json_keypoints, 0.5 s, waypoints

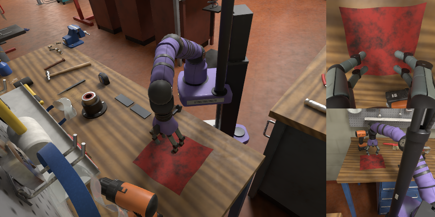R 236 608 972, 0 0 -100, -77 64 0, 59, tips 18 -38 146, 18 38 147, -18 38 147, -18 -38 147. Camera 188 1103 1618, 7 -73 -68, -99 0 -11
{"arm": {"points": [236.3, 608.4, 1092.0, 266.7, 583.0, 972.0, 205.7, 634.0, 972.1], "thumb": [18.4, -37.8, 146.5], "index": [18.4, 37.7, 146.5], "middle": [-18.4, 37.7, 146.6], "ring": [-18.4, -37.7, 146.5]}}

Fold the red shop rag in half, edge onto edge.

{"arm": {"points": [227.8, 611.9, 1016.3, 258.6, 586.5, 896.3, 197.2, 637.9, 896.3], "thumb": [18.4, -38.8, 146.8], "index": [18.4, 38.5, 146.5], "middle": [-18.4, 38.5, 146.5], "ring": [-18.4, -38.5, 146.5]}}
